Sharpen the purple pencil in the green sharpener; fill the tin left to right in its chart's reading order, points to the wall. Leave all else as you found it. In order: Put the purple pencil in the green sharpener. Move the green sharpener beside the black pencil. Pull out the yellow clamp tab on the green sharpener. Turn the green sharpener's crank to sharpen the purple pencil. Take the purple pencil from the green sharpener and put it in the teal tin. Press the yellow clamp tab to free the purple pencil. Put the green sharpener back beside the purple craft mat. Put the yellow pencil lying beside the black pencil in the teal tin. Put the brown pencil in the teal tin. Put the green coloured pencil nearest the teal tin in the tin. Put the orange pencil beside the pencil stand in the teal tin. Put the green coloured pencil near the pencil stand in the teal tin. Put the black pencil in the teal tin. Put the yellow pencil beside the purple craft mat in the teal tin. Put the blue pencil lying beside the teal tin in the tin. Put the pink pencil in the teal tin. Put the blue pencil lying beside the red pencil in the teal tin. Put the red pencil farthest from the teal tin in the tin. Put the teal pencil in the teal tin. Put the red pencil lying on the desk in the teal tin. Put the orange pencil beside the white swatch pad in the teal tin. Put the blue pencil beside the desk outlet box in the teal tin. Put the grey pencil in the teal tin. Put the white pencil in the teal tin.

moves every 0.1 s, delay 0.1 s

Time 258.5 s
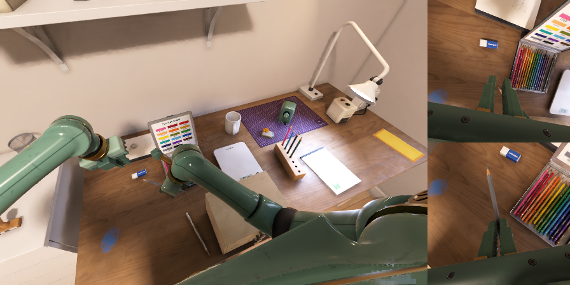C550 R462643322457589516536500593006e546615279 L427625332507595529589481540013e389578252 E478550

R534501553500533500500
R533507551500531500500
R532515549501529499500
R528526542501525499500
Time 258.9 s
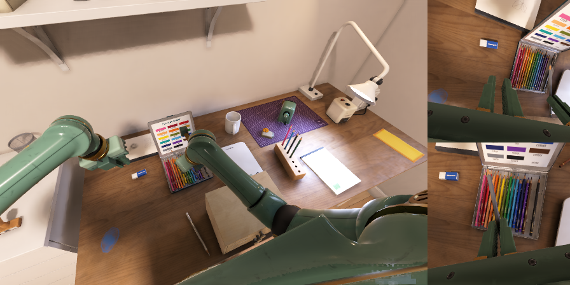C550 R476644344469589534575501567006e547614281 L427625332507595529589481540013e389578252 E478550

R522535532501520500500
R512536519501513500500
R505532509501506500500
R501519502
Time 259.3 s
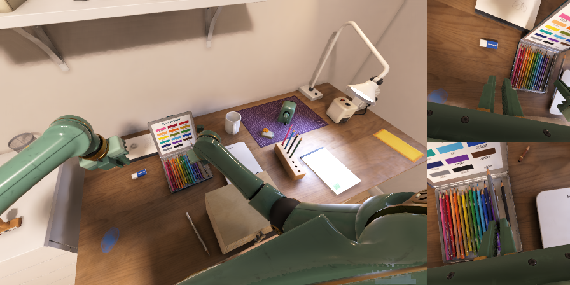C550 R485658359481589542591500542006e546613285 L427625332507595529589481540013e389578252 E478550

R501506500500501500500
hold
hold
R500508500
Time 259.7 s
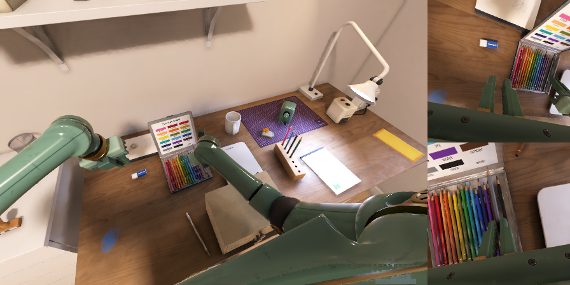C550 R485663360482589542592500540006e546613285 L427625332507595529589481540013e389578252 E478550

R501515500
R501517500
R500514500
R500508500
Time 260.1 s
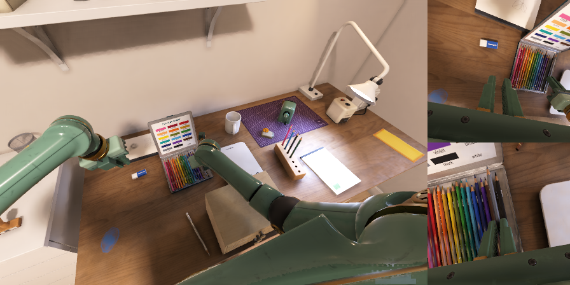C550 R485668360482589542592500540006e546613286 L427625332507595529589481540013e389578252 E478550

R500504500500500501514
R500502500500500501506
hold
hold
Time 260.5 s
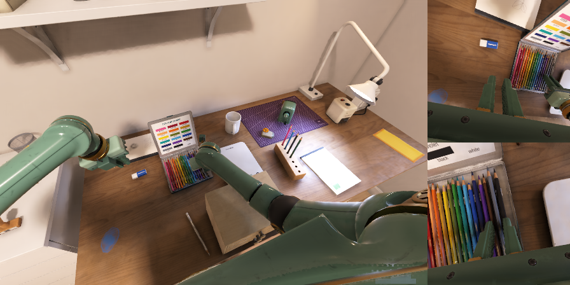C550 R485671360481589542592500540012e546612286 L427625332507595529589481540013e389578252 E478550

hold
hold
R500485498500496500500
R500472495500491499500
R498473489499481499500
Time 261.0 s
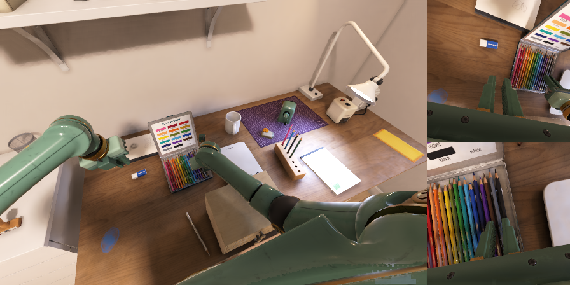C550 R485668360480589542591500542012e547613286 L428625332507595529589481540013e389578252 E478550

R496479483498472499514e521499508
R494484478498467498500
R494488476498465498500
R495492475498464498500
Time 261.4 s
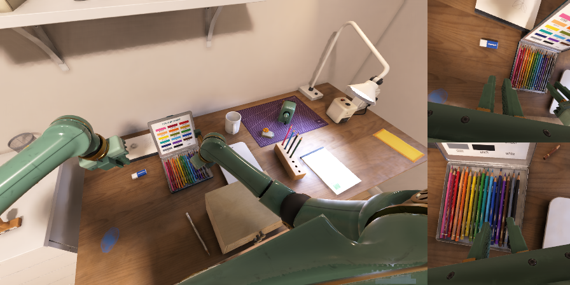C550 R484658352469590531569499572026e555612288 L427625332507595529589481540013e389578252 E478550

R496494476498464498500
R497495477499464498500
R497497477499463498500
R498497477499464498500
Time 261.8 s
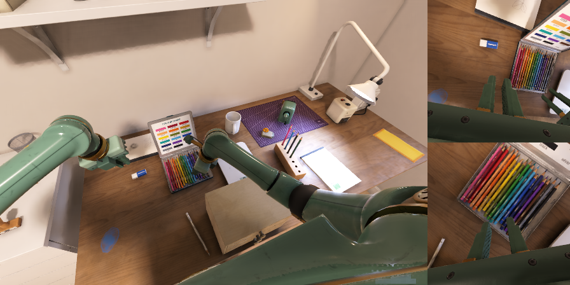C550 R482656342461591510522499597026e560610293 L427625332507595529589481540013e389578252 E478550

R498497478499464497500
R499499479500464497500
R499500480501464498500
R500500480501464498500e490495508
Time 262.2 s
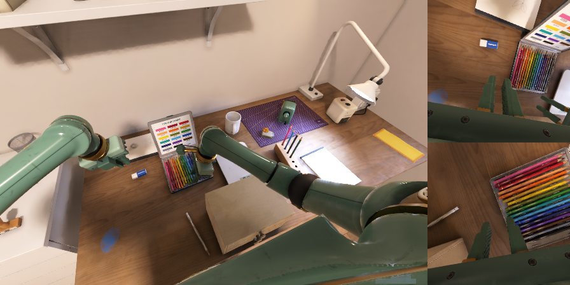C550 R482655333465593489468500595026e560607299 L427625332507595529589481540013e389578252 E478550

R501500480501464498500e488496506
R501500480501464498500
R500499480501464498500
R500499480502465498500
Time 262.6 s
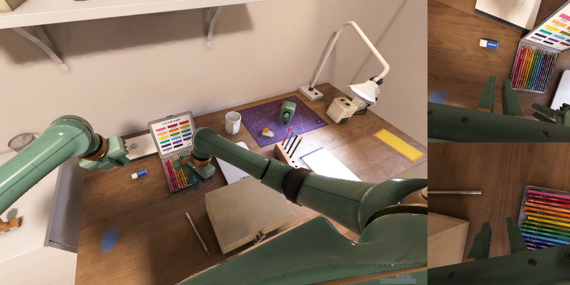C550 R482655324478594475423499564026e556605302 L427625332507595529589481540013e389578252 E478550

R500501480502465499500
R500501479502465500500
R500501479502466500500
R500502479503465500500e488502495
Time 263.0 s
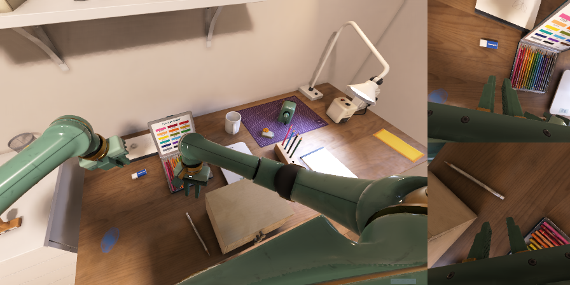C550 R482656316495595470401499515026e551603303 L428625332507595529589481540013e389578252 E478550

R499504477503465500500e487504493
R498505475502467500500e489504493
R497506475502471500500e490504491
R498513479501480500500
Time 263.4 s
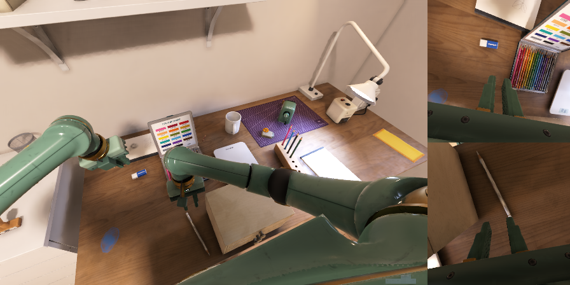C550 R482657306509596475407500463026e546604301 L428625332507595529589481540013e389578252 E478550

R498519484500490501500
R499514491500496501500
hold
hold
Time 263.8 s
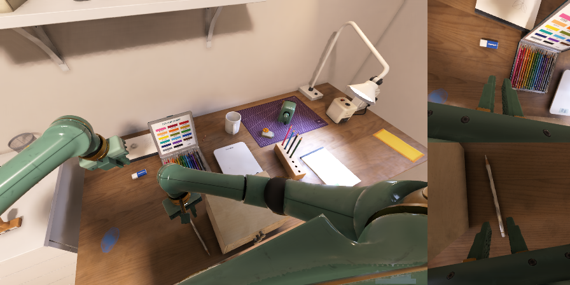C550 R481664300514597479417499445026e544607296 L427625332507595529589481540013e389578252 E478550

hold
R501511500500501500500
R501521500
R500522500
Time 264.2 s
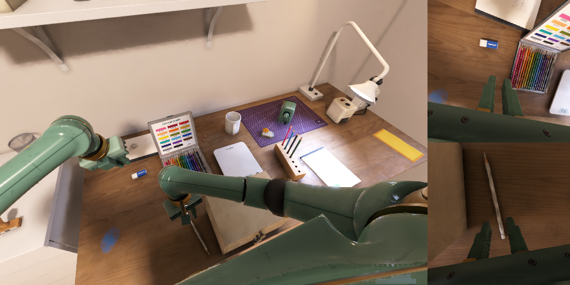C550 R481667300514597479416500445026e544607296 L427625332507595529589481540013e389578252 E478550

R500519500
R500513500
R500505500
hold
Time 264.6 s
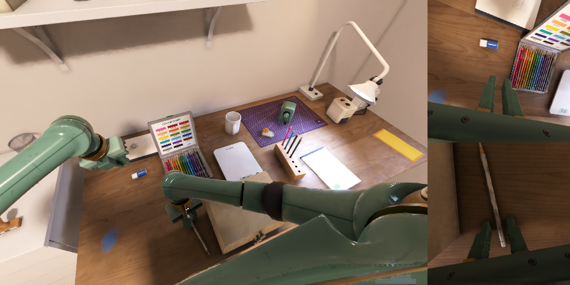C550 R481674300514597478416500445026e542608293 L427625332507595529589481540013e389578252 E478550

hold
hold
R501500500500500500474
hold
R500500499
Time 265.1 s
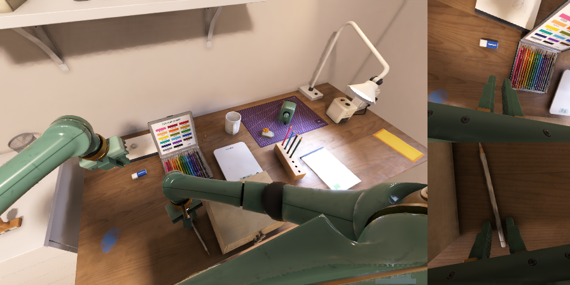C550 R481674300513597479416499445009e542608293 L427625332507595529589481540013e389578252 E478550

hold
hold
hold
R499483501500504500500
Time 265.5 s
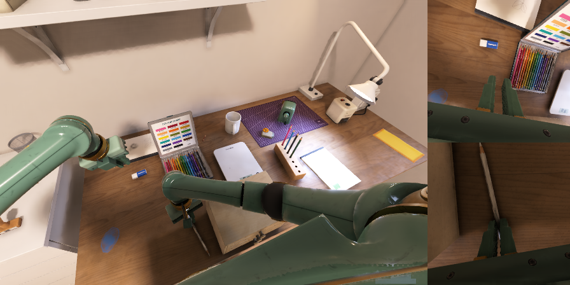C550 R481674300513597478416499445006e542608293 L427625332507595529589481540013e389578252 E478550

R497467503500510500500
R491463509500520500500
R484467517500529499500
R477475525500537499500e487492509
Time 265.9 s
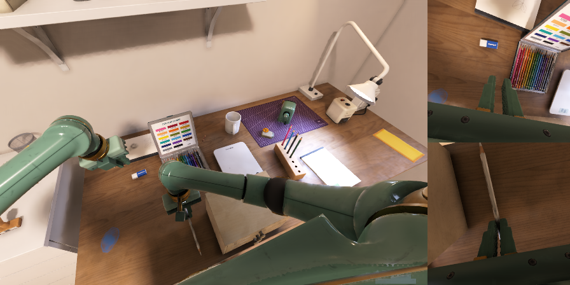C550 R478662302508597477406499466006e543607296 L427625332507595529589481540013e389578252 E478550

R474484529500542500500
R473491530500543500500
R473495531500544501500
R474498530501544501500
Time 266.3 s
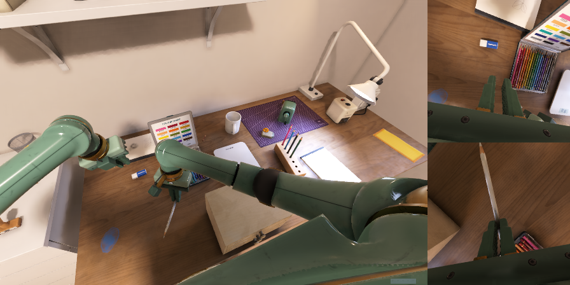C550 R467655314494597475404501527006e537603300 L427625332507595529589481540013e389578252 E478550

R477498531501544500500
R482498533501545500500
R487499535501545501500
R498500535501544501500
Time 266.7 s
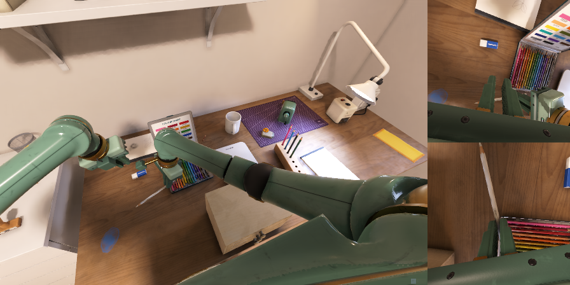C550 R457655328480597485443501582006e531599301 L428625332507595529589481540013e389578252 E478550

R508499534502545500500
R518500530501545500500
R525501526501544500500
R531502521501544500500
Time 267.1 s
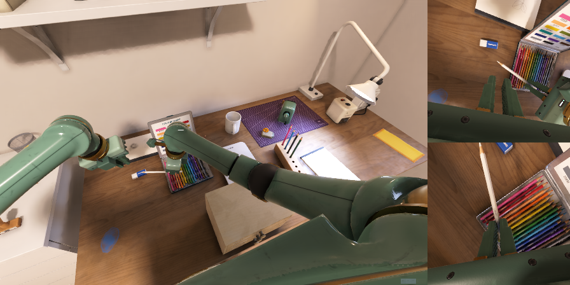C550 R461655342475597501507500600006e534600302 L428625332507595529589481540013e389578252 E478550

R535502518500544500500e518515486
R540502517500544500500
R542502516500542499500
R543504516500538499500
